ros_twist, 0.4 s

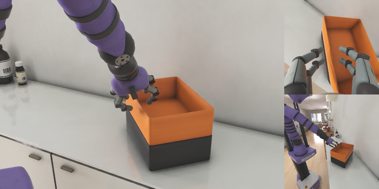R 461 249 1005, 32 58 -75, 95 -17 28, 40, tips 18 -28 146, 18 28 146, -18 28 146, -18 -27 147. Camera 257 -518 1362, 25 88 -40, 96 -28 -1

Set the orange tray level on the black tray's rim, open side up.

twist: {linear: {x: 0.000, y: -0.067, z: 0.147}, angular: {x: 0.00, y: 0.00, z: 0.00}}
gripper: {position: 0.040}
thumb: {thumb_x: 0.000, thumb_y: 0.000, thumb_z: 0.000}
index: {index_x: 0.000, index_y: 0.000, index_z: 0.000}
middle: {middle_x: 0.000, middle_y: 0.000, middle_z: 0.000}
ring: {ring_x: 0.000, ring_y: 0.000, ring_z: 0.000}
